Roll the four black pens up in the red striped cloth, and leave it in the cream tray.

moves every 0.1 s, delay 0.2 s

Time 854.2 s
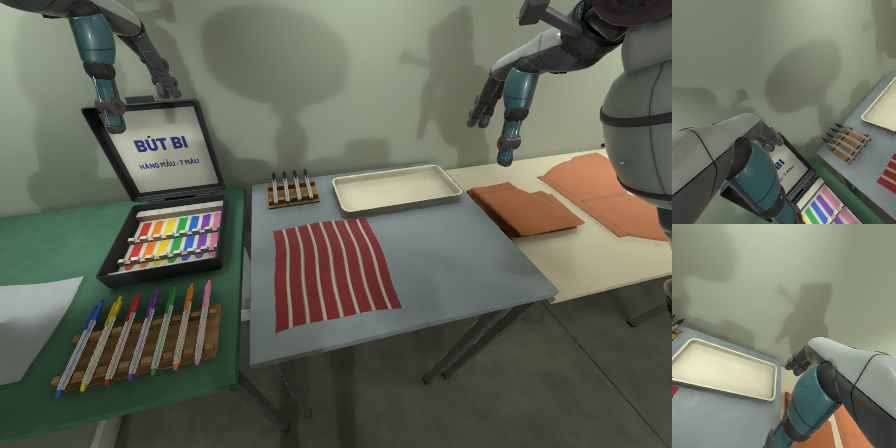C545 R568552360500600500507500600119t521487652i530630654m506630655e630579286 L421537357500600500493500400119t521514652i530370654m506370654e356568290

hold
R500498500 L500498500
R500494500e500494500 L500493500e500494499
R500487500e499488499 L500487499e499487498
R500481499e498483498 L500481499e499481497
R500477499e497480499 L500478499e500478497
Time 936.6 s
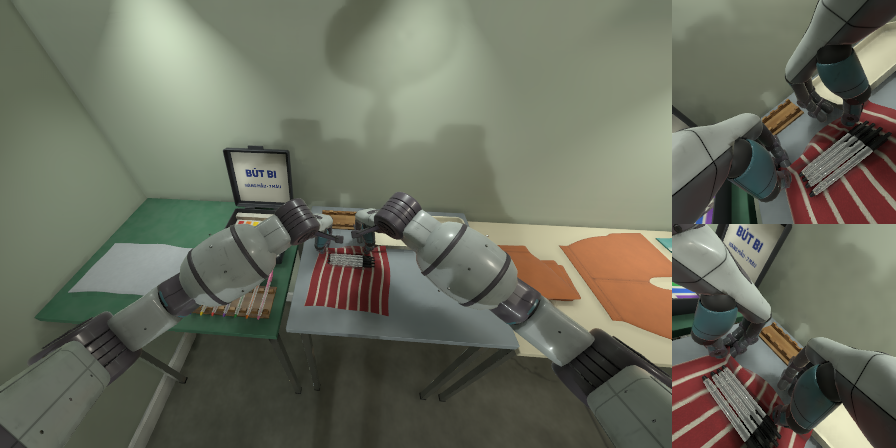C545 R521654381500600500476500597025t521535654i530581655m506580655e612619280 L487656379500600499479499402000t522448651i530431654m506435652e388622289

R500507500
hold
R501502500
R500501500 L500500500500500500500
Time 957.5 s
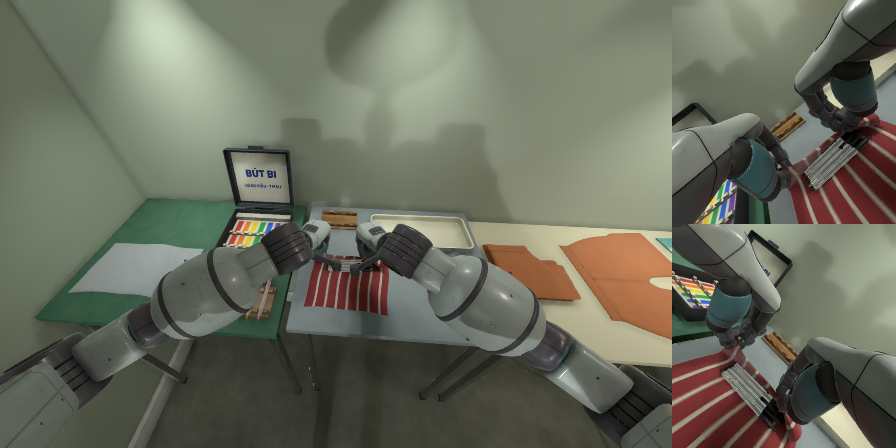C545 R520646364502599517476484596000t521552651i529568654m507566652e620623267 L486646366501599517479517404000t522448650i530431654m506436652e380623279

hold
hold
hold
hold
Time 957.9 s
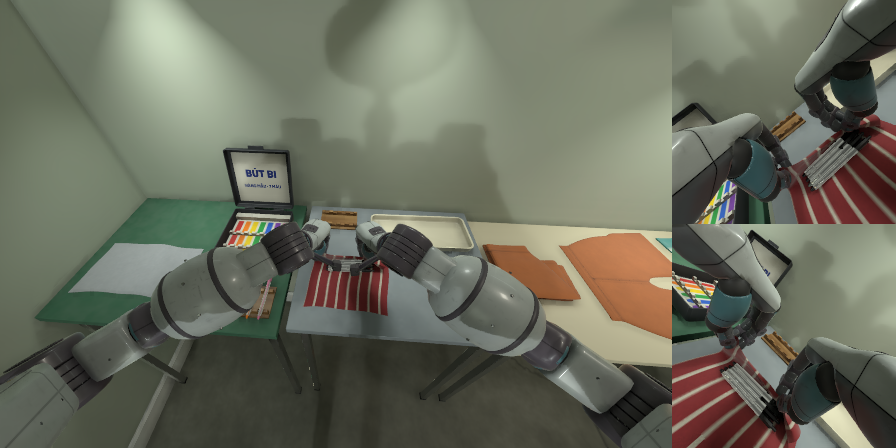C545 R520646364502599517476484596000t521552651i529568654m507566652e620623267 L486646366501599517479517404000t522448650i530431654m506436652e380623279

hold
hold
hold
hold
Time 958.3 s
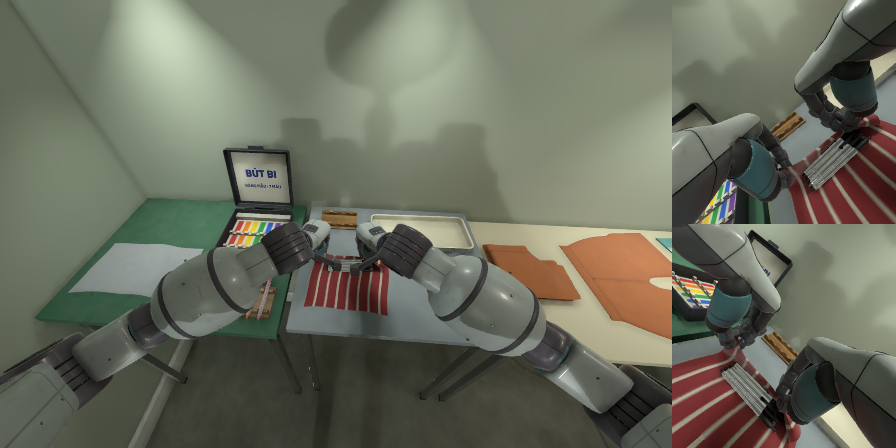C545 R520646364502599517476484596000t521552651i529568654m507566652e620623267 L486646366501599517479517404000t522448650i530431654m506436652e380623279

hold
hold
hold
hold
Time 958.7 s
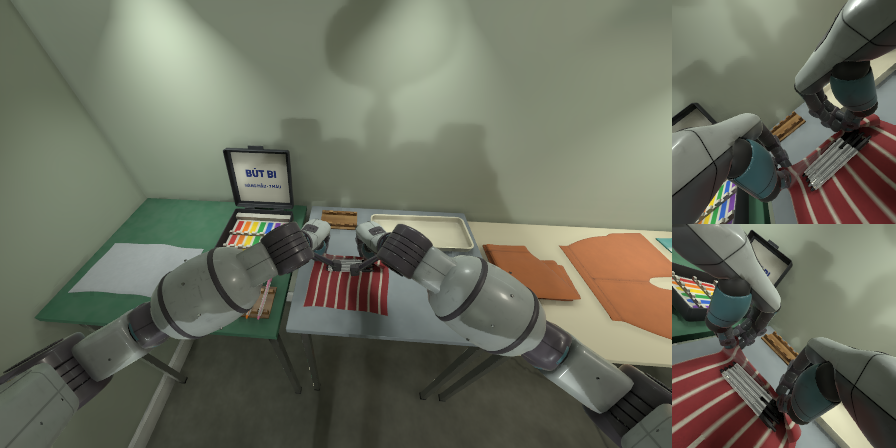C545 R520646364502599517476484596000t521552651i529568654m507566652e620623267 L486646366501599517479517404000t522448650i530431654m506436652e380623279

hold
hold
hold
hold
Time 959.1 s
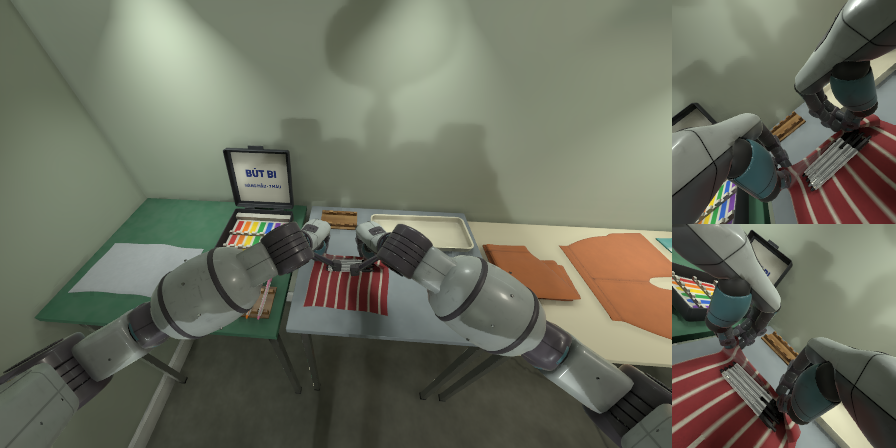C545 R520646364502599517476484596000t521552651i529568654m507566652e620623267 L486646366501599517479517404000t522448650i530431654m506436652e380623279

hold
hold
hold
hold
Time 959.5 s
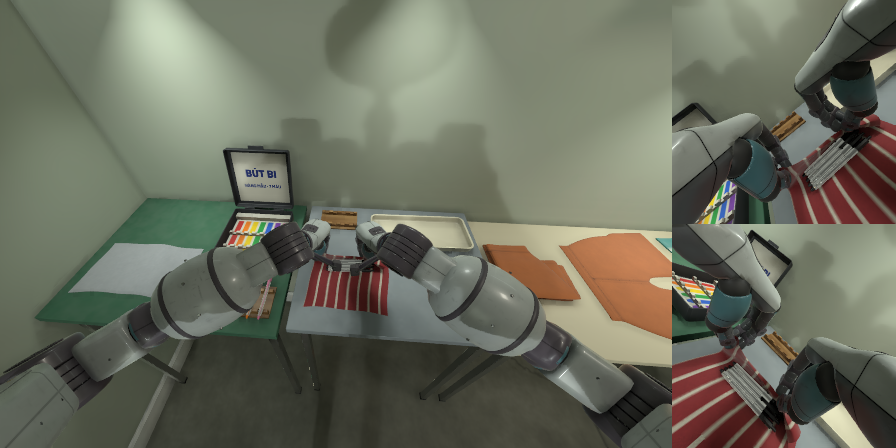C545 R520646364502599517476484596000t521552651i529568654m507566652e620623267 L486646366501599517479517404000t522448650i530431654m506436652e380623279

R500500498501500500500 L500500499501500500500
R500501496502500500500e504499498 L500501497502500499500
R499502494502500500500 L499502494502500499500
R499502493503500500500 L499502493503500500500
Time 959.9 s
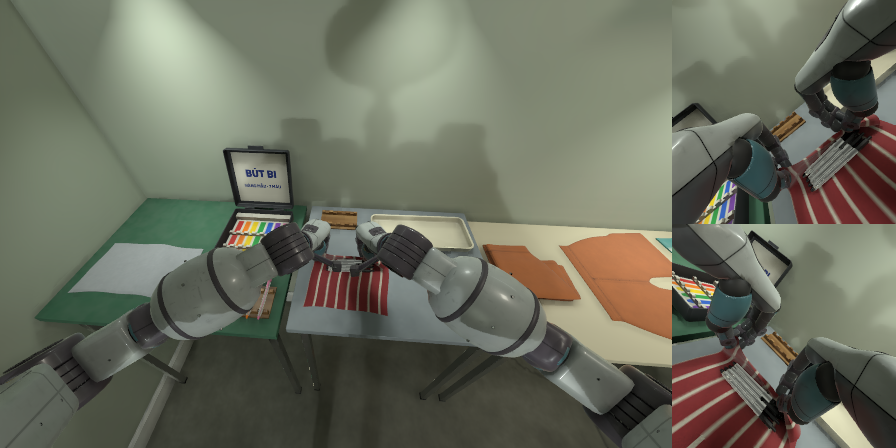C545 R520646363502598518476483595000t521552651i529568654m507566652e620622266 L486646365501598518479518404000t522448650i530431654m506436652e379623278

R499502492504500500500 L499502493504500500500
R499504491504500500500 L500504491504500500500
R499505492504500500500 L500504491504500500500
R499505493504500499500 L500504492504500500500
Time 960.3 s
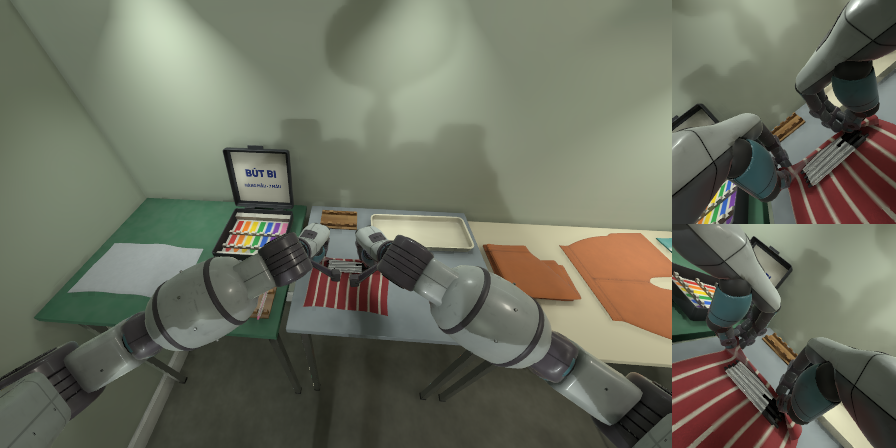C545 R520647360502597523476478594000t521552651i529568654m507566652e622624263 L486647362501597523479523405000t522448650i530431654m506436652e378624274

R499506493503500499500 L500506492503500500500
R499506493503500500500 L500507492503500499500
R500506493503500500500 L500506493503500499500
R500507493503500500500 L499507493503500500500
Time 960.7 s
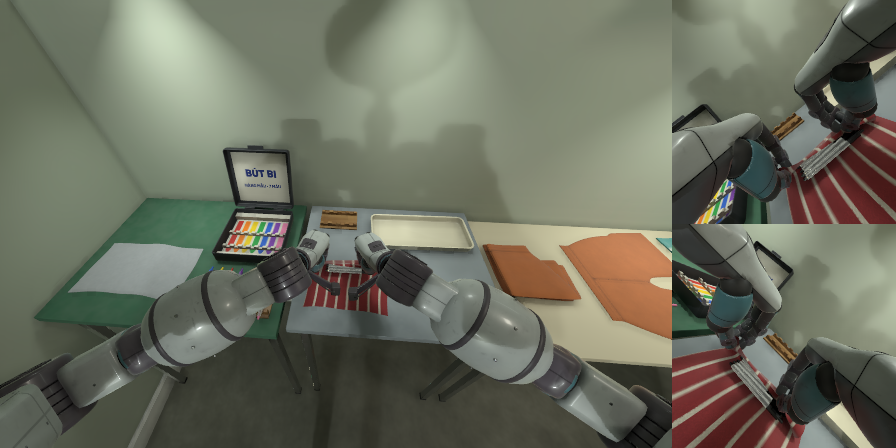C545 R519649358502596528476473593000t521552651i529568654m507566652e622625259 L486648359502596528480528406000t522448650i530431654m506436652e376626270

R500506495 L499506495
R500504497501500500500 L499504498501500500500
L499502500
R500501499
